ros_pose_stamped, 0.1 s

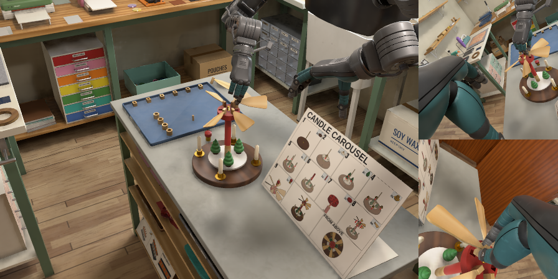R 386 -31 269, 19 -9 -98, 51 86 2, 0, tips 15 36 124, 16 55 126, 6 44 66, -10 42 59. L 400 344 460, 7 -16 -98, -40 90 -18, 96, tips 15 12 123, 21 -106 124, 4 -106 125, -13 -107 122. Base. Camera 1013 968 956, -38 -72 -58, -88 47 -1
right_pose: {position: {x: 0.3861, y: -0.0312, z: 0.2689}, orientation: {x: 0.266, y: 0.958, z: -0.017, w: 0.103}}
right_gripper: {position: 0.0000}
right_thumb: {thumb_x: 0.0153, thumb_y: 0.0363, thumb_z: 0.1243}
right_index: {index_x: 0.0161, index_y: 0.0550, index_z: 0.1257}
right_middle: {middle_x: 0.0063, middle_y: 0.0440, middle_z: 0.0662}
right_ring: {ring_x: -0.0097, ring_y: 0.0416, ring_z: 0.0592}
left_pose: {position: {x: 0.4002, y: 0.3439, z: 0.4604}, orientation: {x: -0.206, y: 0.975, z: -0.086, w: 0.020}}
left_gripper: {position: 0.0960}
left_thumb: {thumb_x: 0.0151, thumb_y: 0.0120, thumb_z: 0.1231}
left_index: {index_x: 0.0211, index_y: -0.1057, index_z: 0.1242}
left_middle: {middle_x: 0.0040, middle_y: -0.1062, middle_z: 0.1253}
left_ring: {ring_x: -0.0125, ring_y: -0.1069, ring_z: 0.1215}
base: {forward: 0.0000, left: 0.0000, turn_left: 0.000}

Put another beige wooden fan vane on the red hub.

right_pose: {position: {x: 0.3859, y: -0.0310, z: 0.2670}, orientation: {x: 0.268, y: 0.958, z: -0.014, w: 0.102}}
right_thumb: {thumb_x: 0.0161, thumb_y: 0.0436, thumb_z: 0.1225}
right_index: {index_x: 0.0171, index_y: 0.0488, index_z: 0.1236}
right_middle: {middle_x: 0.0062, middle_y: 0.0439, middle_z: 0.0660}
right_ring: {ring_x: -0.0096, ring_y: 0.0416, ring_z: 0.0591}
left_pose: {position: {x: 0.4002, y: 0.3438, z: 0.4607}, orientation: {x: -0.206, y: 0.975, z: -0.086, w: 0.020}}
base: {forward: -0.0002, left: 0.0000, turn_left: 0.000}
